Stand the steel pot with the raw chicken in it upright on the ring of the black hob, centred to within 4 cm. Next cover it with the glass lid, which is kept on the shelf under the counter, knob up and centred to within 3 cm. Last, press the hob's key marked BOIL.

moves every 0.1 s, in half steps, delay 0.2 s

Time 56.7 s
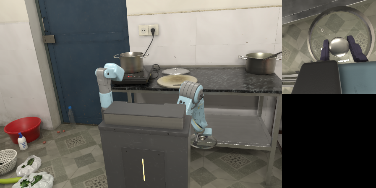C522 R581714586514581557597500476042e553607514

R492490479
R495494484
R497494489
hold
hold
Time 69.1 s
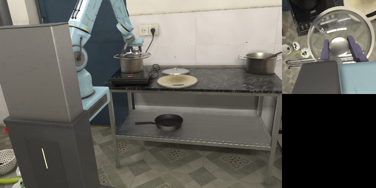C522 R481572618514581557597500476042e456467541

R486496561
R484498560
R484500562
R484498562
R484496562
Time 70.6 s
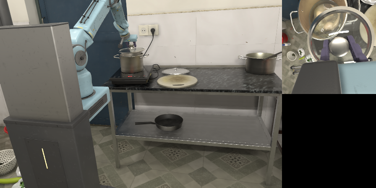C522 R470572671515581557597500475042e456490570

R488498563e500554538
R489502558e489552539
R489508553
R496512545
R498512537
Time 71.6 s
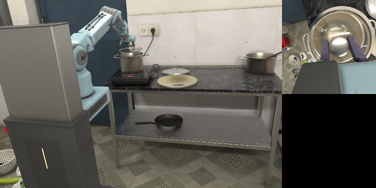C522 R467577697515581557597500475042e452517588

hold
R500498500500500500500
hold
hold
hold
hold
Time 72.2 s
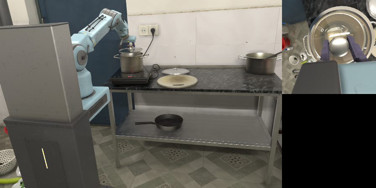C522 R467577698515581557597500475042e452520589

R501502498
R498506499
R499508502
R499508502
R499510502
R500510500
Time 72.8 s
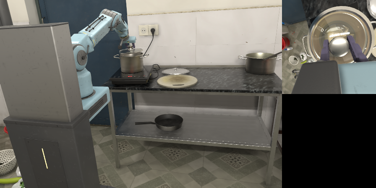C522 R467579698515581557597500475042e452520589

R502510501
R502510501
R502508501
R500506500
R501506498
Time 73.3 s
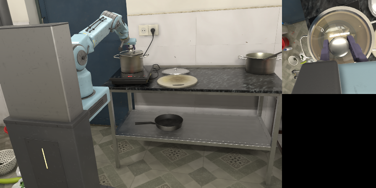C522 R467582698515581557597500475042e452523590

R499508497
R501508498
R501508498
R503510499
R501510496
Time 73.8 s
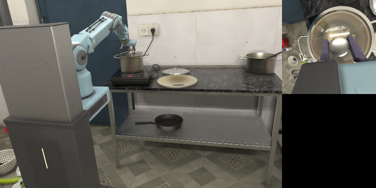C522 R467585698515581557597500475042e452524590

R501498498
hold
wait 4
R503500499500500500523
R503500497
hold
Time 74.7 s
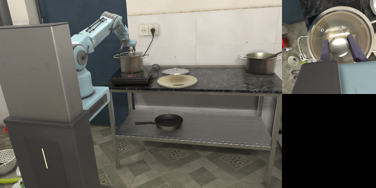C522 R467585698515581557597500475042e452524590

hold
hold
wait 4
R499498497
R495494496
R492486493
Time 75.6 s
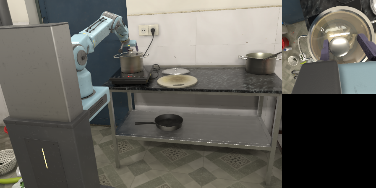C522 R467585698514581557597500475065e452524590

R490480486
R492476480
R492472479
R492476479
R492480480
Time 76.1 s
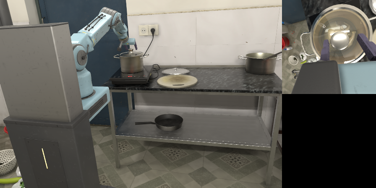C522 R466582696515581557597500475065e452517588

R494484487
R497488491
R499494496
hold
R500500500
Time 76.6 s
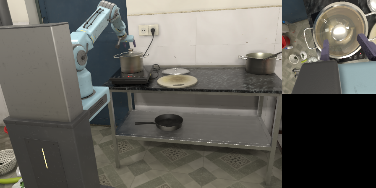C522 R463576691515581557597500475065e451509584

hold
R500500500500500500460
R497500495497500501460
R491502489496500501460
R490502480496500501460
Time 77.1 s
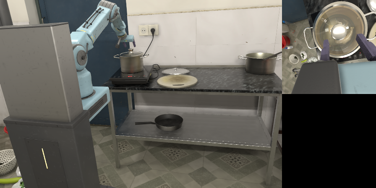C522 R464576691514581557597500475059e452509584

R485504474493500502460
R482508465491500503500
R475512460489500503500
R470512452487500502500
R465512446486500504500
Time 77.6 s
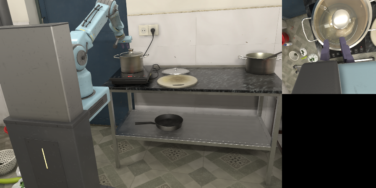C522 R460577685513584552597500475025e451504582

R464516444486500504500
R463522446484500503500
R463530446482498504500
R466536449482498504500
R474544458484498505500e505506504
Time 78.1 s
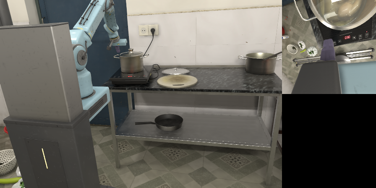C522 R450582669510591540597500475000e447495578

R479550468484498503500e508518509
R485558476484496503500
R484564484486496504500
R490564491489496503500
R496566492489496503500
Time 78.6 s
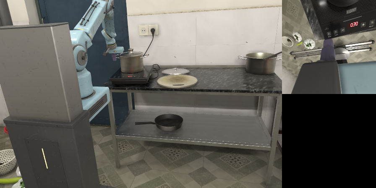C522 R443595660506597526597500478000e448498579

R498562493489496503500
R499556491491498501500
R497544491494498500500
R498536493496498501500
R499528497496498501500
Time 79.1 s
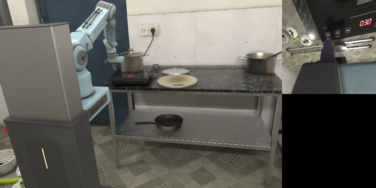C522 R442611657503599517598500480000e449509586

R498520499
R496510499497500501500
hold
R500500500500500500500
hold
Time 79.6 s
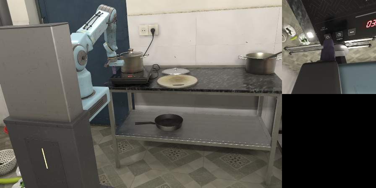C522 R442617656502599513598500482000e449514588

hold
R499504502
R498508506
R497510508
R496510505
R496510505
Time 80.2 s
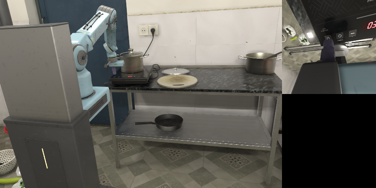C522 R441619657502599513598500482000e449515588

R497510503
R499510502
R500510500
R502510501
R502510501
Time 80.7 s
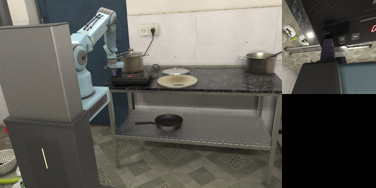C522 R441621658502599513598500482000e448518590

R502508501
R498506499
R498506499
R498508499
R498510499
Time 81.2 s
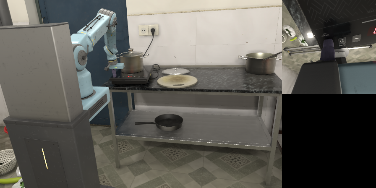C522 R441623658502599513598500482000e448519590

R498514499
R500500500
hold
hold
hold
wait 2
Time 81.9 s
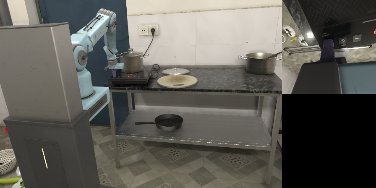C522 R441623658502599513598500482000e448519590

R501492498
R501480498
R500468500
R499462502
R499460502
R499464502
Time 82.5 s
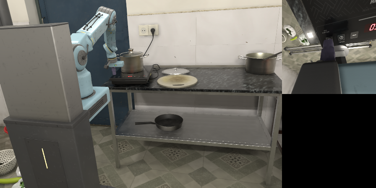C522 R441618658503599513598500482000e448517589

R499476502
hold
hold
R498496493500500500540
R496492486500500500540
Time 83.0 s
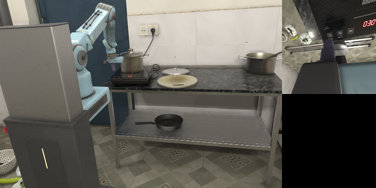C522 R441612658502599513598500482000e448512587

R495486477500500500540
R495484471500500500540
R494478462500500500540
R490474454500500500539
R490468446
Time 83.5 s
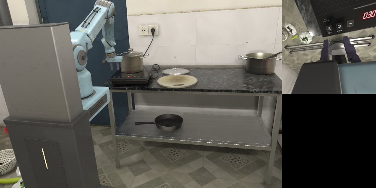C522 R439609653502599513598500482041e448507585

R490464442
R488462441
R482462446
R480462445
R480462441e495450458
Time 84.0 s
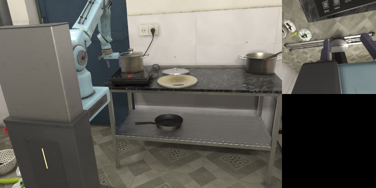C522 R436600638503599514598500482072e446492576

R483466442e497456459
R489474450
R490478459
R492480466
R494486475
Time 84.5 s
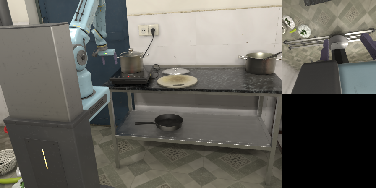C522 R432591623503599514598500482072e443479565

R494490481
R497494491
hold
hold
hold
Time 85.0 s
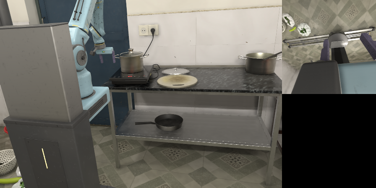C522 R430587618503599513598500482072e442474560

hold
hold
hold
hold
hold
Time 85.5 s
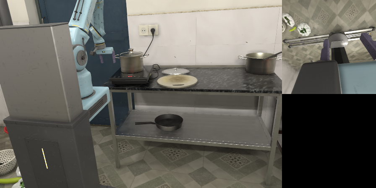C522 R430587618502599513598500482072e442475560

hold
hold
hold
hold
hold
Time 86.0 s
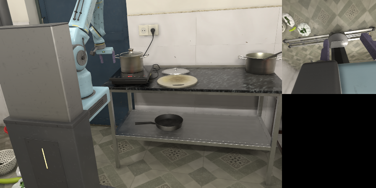C522 R430587618502599513598500482072e442475560

done
